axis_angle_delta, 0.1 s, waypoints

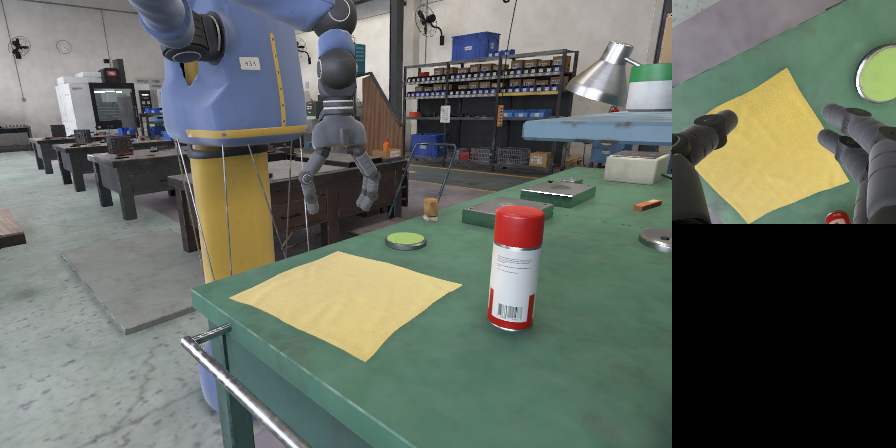R 786 -244 979, 1 0 -100, 46 89 1, 88, tips 0 -61 177, 15 49 178, -15 49 178. Camera 1411 -822 1175, -72 64 -28, 67 74 -3

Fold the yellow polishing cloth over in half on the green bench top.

position: 0.0 0.4 -3.4; rotation: 0.61 -0.78 0.14 0.2; gripper: 5.6; thumb: 0.0 1.6 0.0; index: 0.0 -1.9 0.0; middle: 0.0 -1.9 0.0
